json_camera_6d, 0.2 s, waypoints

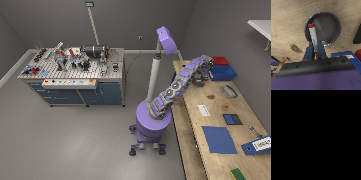R 736 -110 1342, 17 62 77, 1 -78 63, 16. Base. Camera 1094, 1 -61 -79
{"arm": {"position": [0.736, -0.110, 1.342], "rotation": [-0.986, 0.096, 0.136, 0.010, -0.780, 0.626], "gripper": 0.016}, "base": [0.000, 0.000, 0.000]}

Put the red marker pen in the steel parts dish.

{"arm": {"position": [0.737, -0.135, 1.364], "rotation": [-0.988, 0.083, 0.132, 0.017, -0.785, 0.619], "gripper": 0.011}, "base": [0.000, 0.000, 0.000]}
